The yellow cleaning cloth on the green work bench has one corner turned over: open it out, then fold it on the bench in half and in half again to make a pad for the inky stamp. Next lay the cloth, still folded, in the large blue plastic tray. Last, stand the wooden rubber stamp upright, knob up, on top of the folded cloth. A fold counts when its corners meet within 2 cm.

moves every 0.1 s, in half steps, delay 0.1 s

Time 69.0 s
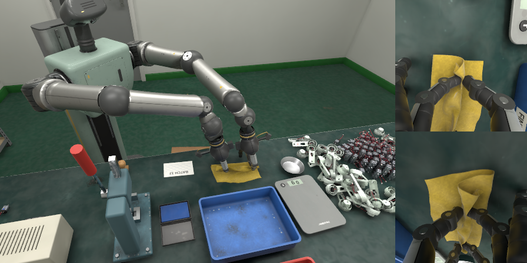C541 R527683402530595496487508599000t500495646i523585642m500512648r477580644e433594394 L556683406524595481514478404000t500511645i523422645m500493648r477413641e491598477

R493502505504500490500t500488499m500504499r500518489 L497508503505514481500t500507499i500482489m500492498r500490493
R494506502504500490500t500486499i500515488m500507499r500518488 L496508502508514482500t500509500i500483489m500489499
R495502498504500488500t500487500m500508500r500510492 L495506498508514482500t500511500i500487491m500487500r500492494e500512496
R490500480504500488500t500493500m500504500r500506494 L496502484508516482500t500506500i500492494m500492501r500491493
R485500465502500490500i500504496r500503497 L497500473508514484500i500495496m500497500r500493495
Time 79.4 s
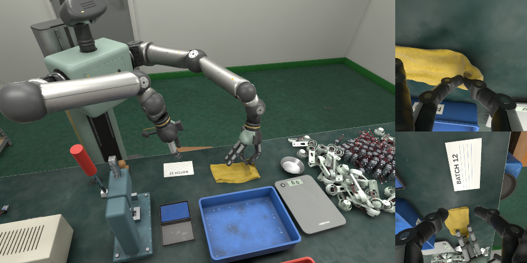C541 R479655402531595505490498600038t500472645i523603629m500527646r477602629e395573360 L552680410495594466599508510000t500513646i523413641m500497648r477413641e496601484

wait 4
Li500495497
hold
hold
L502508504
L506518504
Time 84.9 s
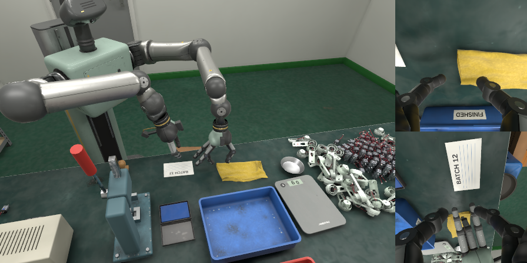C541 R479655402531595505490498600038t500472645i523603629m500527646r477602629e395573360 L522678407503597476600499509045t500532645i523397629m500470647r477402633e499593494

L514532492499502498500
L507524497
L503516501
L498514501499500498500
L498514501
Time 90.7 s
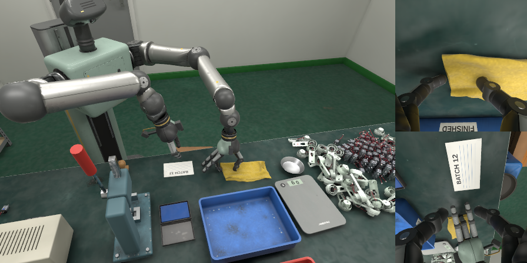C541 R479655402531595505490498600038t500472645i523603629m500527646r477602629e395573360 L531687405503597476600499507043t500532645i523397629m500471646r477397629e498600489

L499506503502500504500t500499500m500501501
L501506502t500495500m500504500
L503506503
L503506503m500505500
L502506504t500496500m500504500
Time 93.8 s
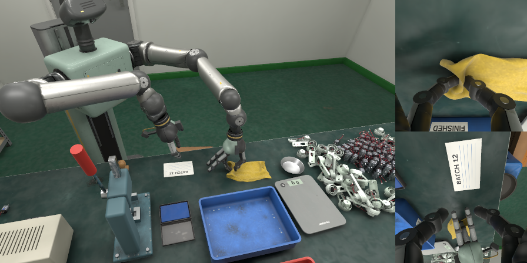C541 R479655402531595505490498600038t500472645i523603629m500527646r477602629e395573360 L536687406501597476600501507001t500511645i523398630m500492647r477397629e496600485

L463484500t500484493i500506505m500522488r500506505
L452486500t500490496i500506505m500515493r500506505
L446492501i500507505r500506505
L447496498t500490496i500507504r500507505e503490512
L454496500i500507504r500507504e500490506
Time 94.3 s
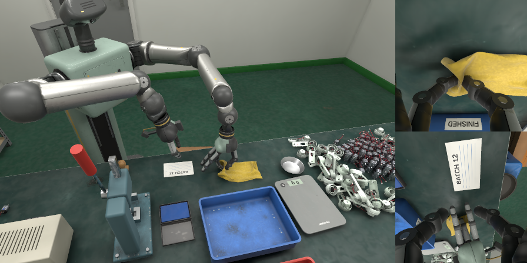C541 R479655402531595505490498600038t500472645i523603629m500527646r477602629e395573360 L526684405501597476600501507000t500509645i523407637m500491647r477406636e498598490

L472494501i500507504r500505503e501500502
Li500507504r500506503e500506496
Li500507504r500507504
Li500507503
Li500505502r500505503
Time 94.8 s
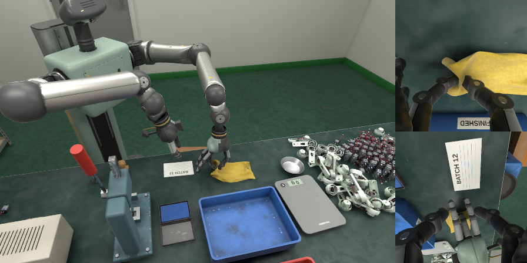C541 R479655402531595505490498600038t500472645i523603629m500527646r477602629e395573360 L520683405501597476600501507000t500509645i523417643m500491647r477415642e499597491

hold
L501492502
L507480501499498498500
L514470503499496498500
L524468505499494498500r500500499
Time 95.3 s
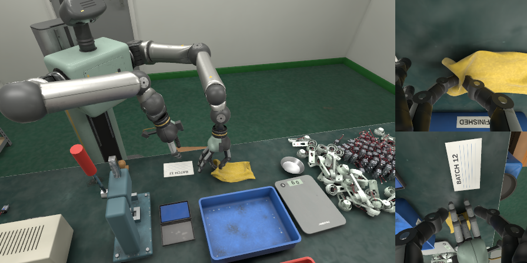C541 R479655402531595505490498600038t500472645i523603629m500527646r477602629e395573360 L521682405501597476600500508000t500509645i523422645m500491647r477420645e499596491

L534472503500494496500
L538482504502492495500
L540490503500490496500r500501501
L543498504500490494500
L541508505500492496500r500502501
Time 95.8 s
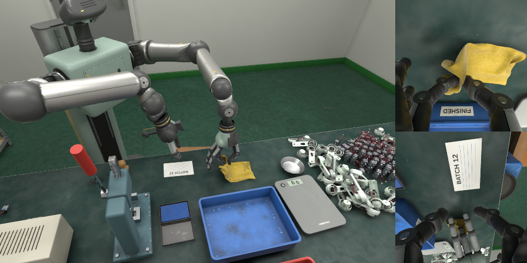C541 R479655402531595505490498600038t500472645i523603629m500527646r477602629e395573360 L530676405506597477599497515000t500509645i523422645m500491647r477421644e497593489

L536516504500494496500
L532520504
L527524502
L520522502
L514520503
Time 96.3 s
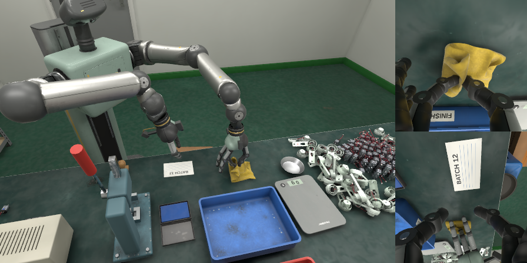C541 R479655402531595505490498600038t500472645i523603629m500527646r477602629e395573360 L541681406510597478598494519000t500509645i523422645m500491647r477423645e496597485

L508514503
L503506503
hold
hold
L501498502500486500500
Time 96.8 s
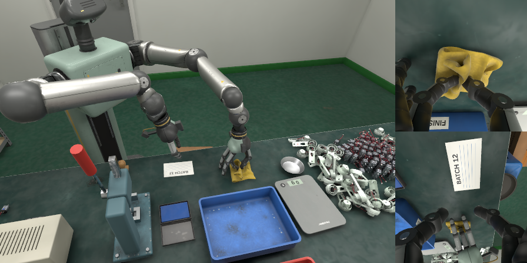C541 R479655402531595505490498600038t500472645i523603629m500527646r477602629e395573360 L543684406510597477598494519000t500509645i523422645m500491647r477423645e495599484

L505496502500472500500
L505498502500468500500
L505500502500470500500
L503500503498482501500
hold
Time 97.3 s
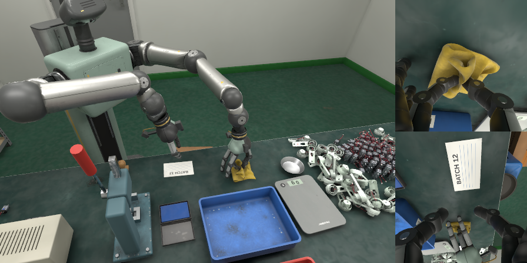C541 R479655402531595505490498600038t500472645i523603629m500527646r477602629e395573360 L545684406515597480591494540000t500509645i523422645m500491647r477423645e494601481

hold
hold
L499498503500506500500
L499500503498510501500t500495497i500494497m500509495r500493497
L497500503496512502500t500505499i500483491m500498498r500486492
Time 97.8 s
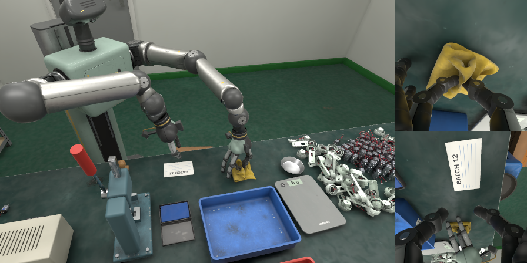C541 R479655402531595505490498600038t500472645i523603629m500527646r477602629e395573360 L545684406514597480591495541000t500509645i523422645m500491647r477423645e494601482

L496500502494512502500t500511500i500480488m500491499r500478486
L500498500494512500500t500512500i500484489m500490500r500482487
L502500499496512500500t500510501i500489491m500491501r500487490
L516500496496512502500t500505500
L531500491494512502500m500499500
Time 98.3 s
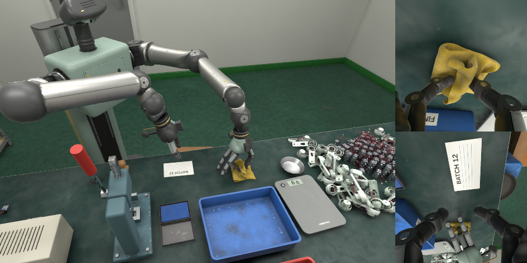C541 R479655402531595505490498600038t500472645i523603629m500527646r477602629e395573360 L546685406511596474595497530019t500519645i523401632m500482647r477400631e496601485

L539502490494510502500e457532433
L543500493496510502500e447546420
L542492491497506499500e455548445
L536482494497502497500e487526484
L518470508500502500500e506496504
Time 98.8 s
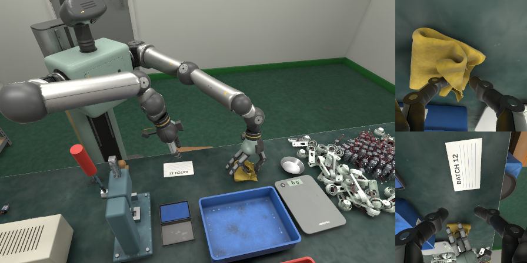C541 R479655402531595505490498600038t500472645i523603629m500527646r477602629e395573360 L557685403507595470598500522022t500521645i523398629m500481647r477398629e486610470

L504452516500500500500e510470509
L496444526e513452521
L488446538e524444536
L482448551e535442559
L480452556e539452573
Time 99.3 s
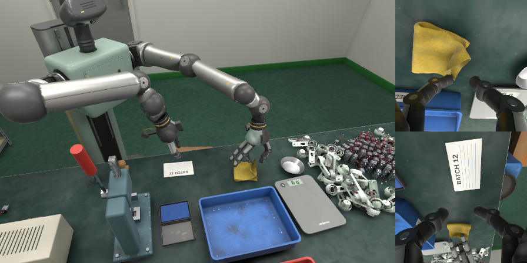C541 R479655402531595505490498600038t500472645i523603629m500527646r477602629e395573360 L559673407507595470598500521022t500521645i523398629m500481647r477398629e490599475

L485466541e523470549
hold
hold
hold
hold
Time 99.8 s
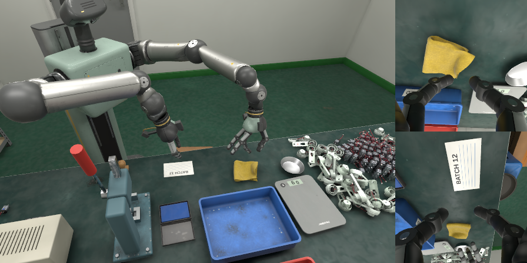C541 R479655402531595505490498600038t500472645i523603629m500527646r477602629e395573360 L557666414507595470598500521022t500521645i523398629m500481647r477398629e496591487

hold
L496498506
L494498507
hold
hold
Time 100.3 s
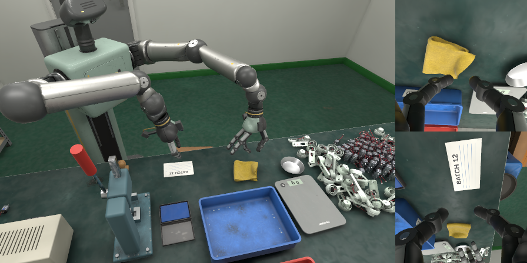C541 R479655402531595505490498600038t500472645i523603629m500527646r477602629e395573360 L557666414507595470598500521022t500521645i523398629m500481647r477398629e496591488

hold
L499488533503504501500
R505500502t500499500m500501500 L501476565506506500500
R537506511498504496500 L502468577506506500500
R572514516498510494500 L499470576507508501500
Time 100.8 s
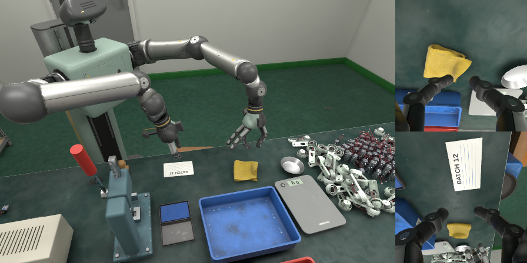C541 R479656402531595505490498600038t500472645i523603629m500527646r477602629e396573360 L557664421506596472598499519022t500521645i523398629m500481647r477398629e498588494

R589520515497510493500t500499500e571512546 L501470575508508503500
R591522516497510493500e568514550 L502472573508506503500
R591520516499512492500e569520551 L501470575509506501500
R589518517499512492500 L498468574509508501500
R589516517498510490500 L498468572507508501500
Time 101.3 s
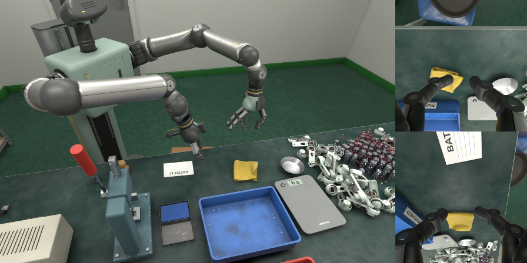C541 R503661406536593500500500600040t500471645i523603629m500528646r477602629e413577372 L558656441503598478599499512022t500521645i523398629m500481647r477398629e500581509

R587520516496510491500 L498474568507506501500
R589520515496510491500 L500482541
R589518515498510490500 L498492512
R588518513499510492500 L496498500
R581516512499510492500
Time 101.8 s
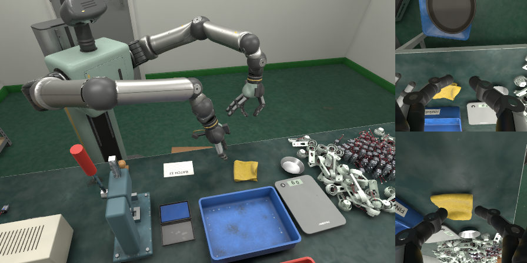C541 R528667411542591495510501600040t500471645i523603629m500528646r477602629e429585390 L558651455502598482600500508022t500521645i523398629m500481647r477398629e500576517

R552508511
R515500505498502496500
hold
hold
hold
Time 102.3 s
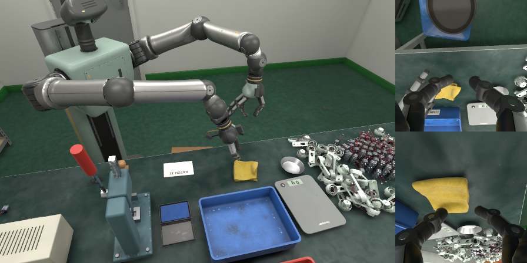C541 R540669413545589492515502599040t500471645i523603629m500528646r477602629e436591402 L558651455502598482600500508022t500521645i523398629m500481647r477398629e500576517

hold
R496498500 L497500499
hold
R495498498 L497498497
L497498499
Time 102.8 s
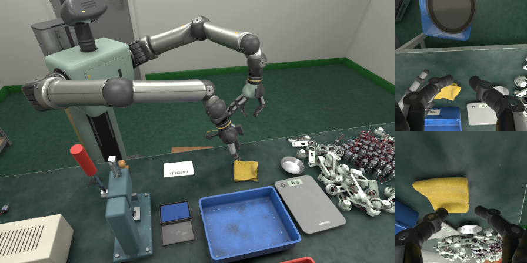C541 R540669413545589492515502599040t500471645i523603629m500528646r477602629e436591401 L558651455502598482600500508022t500521645i523398629m500481647r477398629e500576516

hold
hold
R508516499
R520536496
R526544496
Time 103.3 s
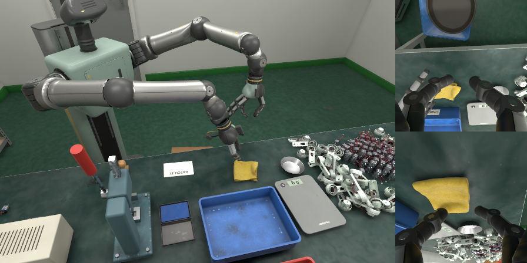C541 R541671412545589492515502599040t500471645i523603629m500528646r477602629e436593402 L558651454502598482600500508022t500521645i523398629m500481647r477398629e500576516

R526542494
R517534495
R510526498
R504520498
R500516500
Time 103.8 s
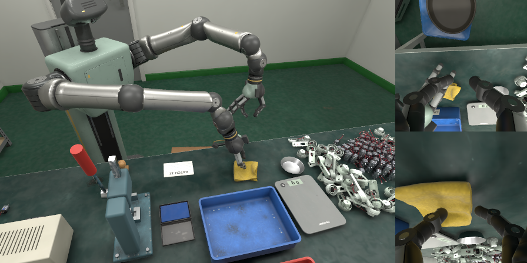C541 R547682411544589492515502599040t500471645i523603629m500528646r477602629e441604413 L558651454502598482600500508022t500521645i523398629m500481647r477398629e500576516

R497514499
R496514500
hold
R494502500
hold
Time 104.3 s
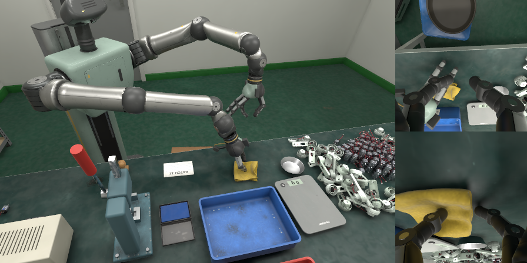C541 R548686411545589492515502599039t500471645i523603629m500528646r477602629e441608416 L558651454502598482600500508022t500521645i523398629m500481647r477398629e500576516

hold
hold
R492506497t500503500m500497500
R491508495t500505500m500496500
R493508494
R492508492t500505500
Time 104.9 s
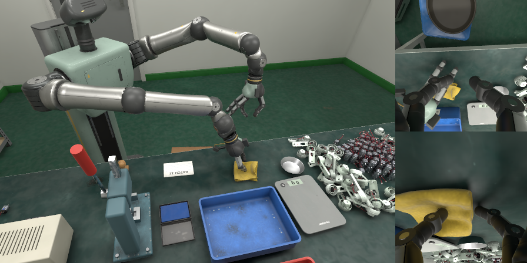C541 R548686411545589492515502599038t500472645i523603629m500528646r477602629e441608416 L558651455502598482600500508022t500521645i523398629m500481647r477398629e500576516

Rt500505500m500496500
R491508495t500505500m500496500
R491508495t500505500
R493508494t500505500m500496500
R493508494t500505500m500496500
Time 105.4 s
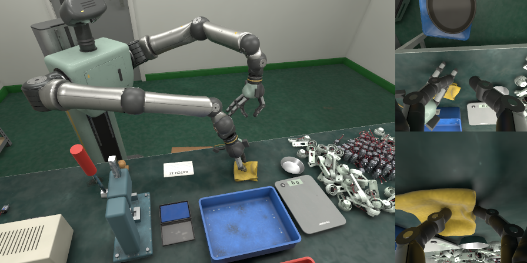C541 R548686409545589491515502599030t500477645i523603629m500525646r477602629e441608415 L558651454502598482600500508022t500521645i523398629m500481647r477398629e500576516

R491508495t500505500m500496500
R491508495m500496500
R491508495t500504500m500496500
R491508495t500504500m500496500
R491508495t500504500m500496500
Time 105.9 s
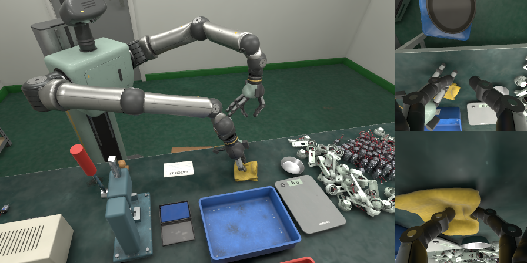C541 R548686408545589491515502599022t500483645i523603629m500522646r477602629e441608414 L558651454502598482600500508022t500521645i523398629m500481647r477398629e500576516

R491508495t500504500m500495500
Rt500504500
R492508497m500495500
R491508495t500504500m500495500
Rm500495500
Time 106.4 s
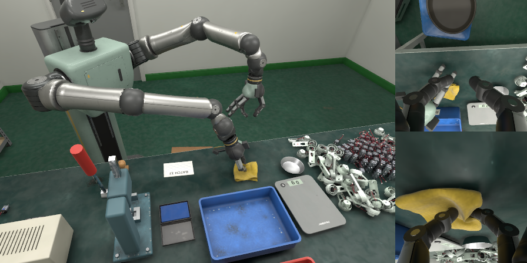C541 R548686407545589491515502599013t500487644i523603629m500518646r477602629e441608413 L558651454502598482600500508022t500521645i523398629m500481647r477398629e500576516

R493508499t500503501m500495500
Rt500503501m500495500
Rt500504501m500495500
Rt500499500m500494500
Rm500494500
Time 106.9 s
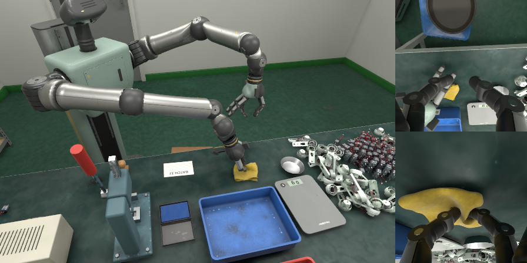C541 R548686406545589491515502599005t500491645i523603629m500514647r477602629e441608413 L558651454502598482600500508022t500521645i523398629m500481647r477398629e500576516

Rm500493499
Rm500493499
Rm500493499
R493506499m500493499
R493502499m500493499
R492490497m500492499
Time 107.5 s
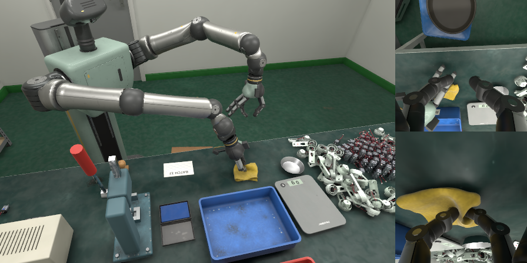C541 R548686406545589492515502599004t500488645i523603629m500509648r477602629e441608413 L558651455502598482600500508022t500521645i523398629m500481647r477398629e500576516

R493478494m500495498
R492466492t500508497i500497502m500487494r500498502
R489456494t500514494i500494505m500479489r500494505
R482440488t500518492i500494505m500475485
R477426481i500494505m500474485r500494505e484442466
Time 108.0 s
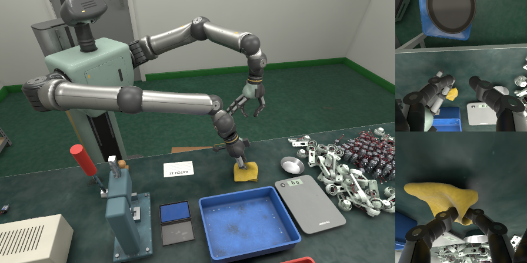C541 R547679405545589492515502599002t500488645i523600631m500507648r477601631e440603410 L558651454501598482600500508022t500521645i523398629m500481647r477398629e500576516

R474418478i500494505r500494505e482442468
R472420479t500518492i500493505r500494505e480450472
R473418481t500518491i500493504m500473484r500493505
R475424482i500493504
R485454489i500493504
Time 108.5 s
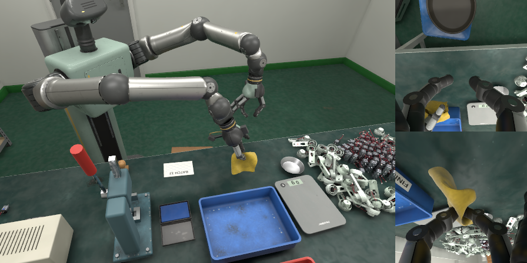C541 R541658400545589492515502599001t500488645i523590639m500507648r477592638e434586400 L558651454501598482600500508022t500521645i523398629m500481647r477398629e500576516

R492486497i500493504r500498501
Ri500493504r500498501
R497498499i500494503r500498501
Rr500497502
Ri500497501r500496502
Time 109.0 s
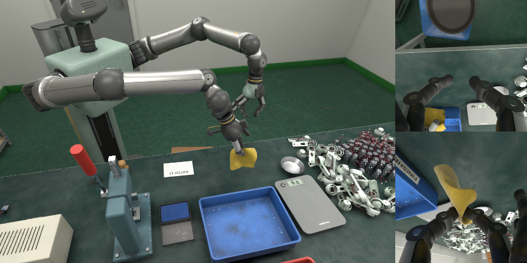C541 R540652398545589492515502599001t500488645i523581644m500507648r477587641e432583399 L558651454501598482600500508022t500521645i523398629m500481647r477398629e500576516

hold
Rr500498501
Rr500498501
Rr500497501
Rr500498501
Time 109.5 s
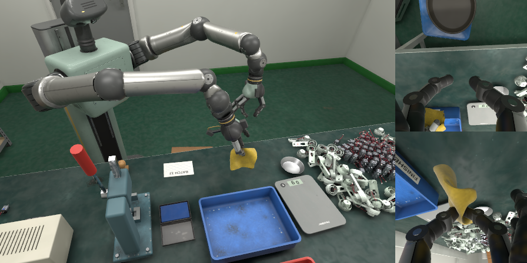C541 R540652398545589492515502599001t500488645i523578645m500507648r477583643e432583399 L558651454502598482600500508022t500521645i523398629m500481647r477398629e500576516

Rr500498501
Rr500497501
Rr500498501
hold
Rr500499500
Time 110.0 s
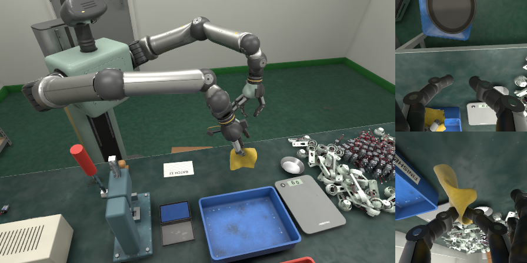C541 R540652398545589492515502599001t500488645i523578645m500507648r477579645e432583399 L558651454502598482600500508022t500521645i523398629m500481647r477398629e500576516

hold
hold
hold
R477496460506524498500
R460492419514550496500
R452490401516558496500
